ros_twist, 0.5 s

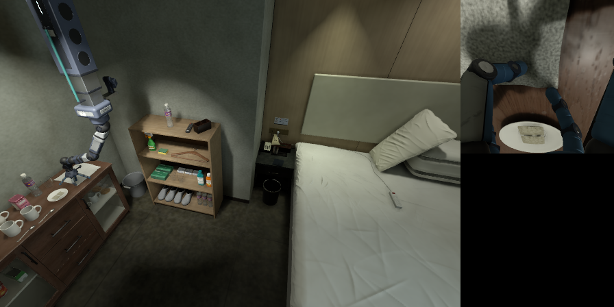R -108 453 165, -2 7 -100, -77 -63 -3, 41, tips 0 -29 146, 114 0 129, 0 28 147, -115 0 129. Base. Camera -1131 -1274 1529, 78 19 -60, 23 -97 0

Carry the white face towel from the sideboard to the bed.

twist: {linear: {x: 0.003, y: -0.008, z: -0.012}, angular: {x: -0.12, y: -0.03, z: 0.00}}
gripper: {position: 0.041}
thumb: {thumb_x: 0.000, thumb_y: 0.002, thumb_z: 0.002}
index: {index_x: 0.000, index_y: 0.000, index_z: 0.000}
middle: {middle_x: 0.000, middle_y: 0.000, middle_z: 0.000}
ring: {ring_x: 0.000, ring_y: 0.000, ring_z: 0.000}
cmd_vel: {linear: {x: 0.000, y: 0.000}, angular: {z: 0.000}}
